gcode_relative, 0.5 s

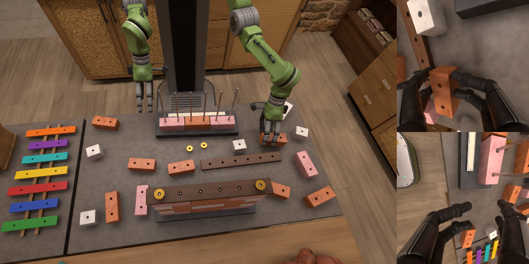R 472 -151 112, 32 -4 -95, 95 5 32, 49, tips 19 9 136, 18 73 147, -18 74 146, -18 9 133. L 599 325 27, 33 -5 -94, -94 11 -34, 35, tips 18 -13 133, 18 -64 147, -18 -62 147, -18 -10 132. Base. Camera 995 10 782, -48 5 -88, 5 100 2

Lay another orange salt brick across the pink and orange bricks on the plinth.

T1 G91 G1 X0.0 Y0.0 Z0.0 A0.0 B0.0 C0.0 S48.5
T2 G91 G1 X-0.1 Y-1.0 Z39.9 A0.0 B0.0 C0.0 S19.9
